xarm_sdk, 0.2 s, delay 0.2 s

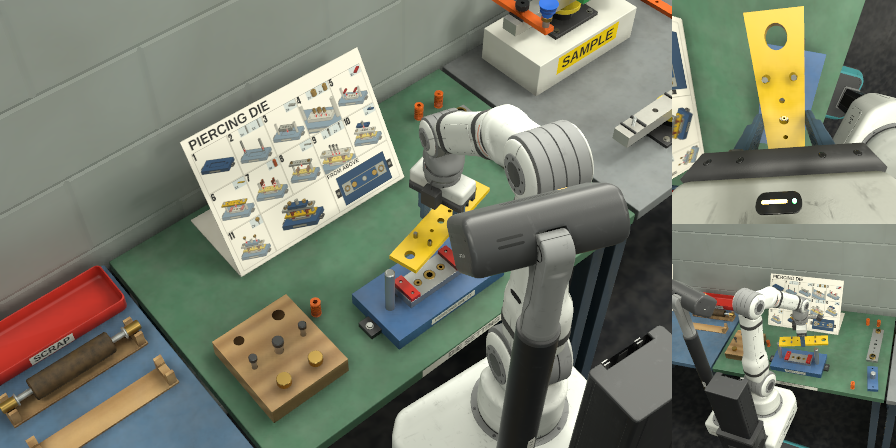R 389 -77 176, 0 -1 -100, -95 -32 0, 58. Base. Camera -519 674 1556, 56 -33 -76, -55 -83 -5
arm.set_servo_cartesian([389.3, -76.8, 175.7, 179.9, -0.5, -71.3])
arm.set_gripper_position(448)
base.move(0.0, 0.0, 0.0)

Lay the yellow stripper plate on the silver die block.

arm.set_servo_cartesian([377.4, -45.5, 168.3, 180.2, 0.1, -85.0])
arm.set_gripper_position(375)
base.move(-0.1, 0.0, 0.0)
